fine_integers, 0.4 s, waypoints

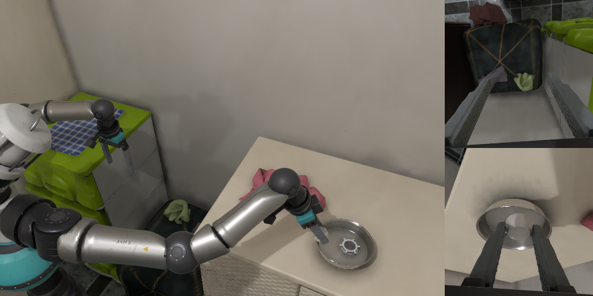R 358 -711 85, 26 -41 -87, 85 53 1, 36. L 401 -1 16, 0 0 -100, 0 100 0, 80. Camera -253 -767 878, 66 36 -65, 45 -89 -4
35822,-71072,8522,12935,23430,-3262,3635,40073,-77,1635,13,-31413,4,8000

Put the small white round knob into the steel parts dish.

36812,-74380,3722,12928,23291,-3413,34,40059,-84,1747,13,-31412,6,8000
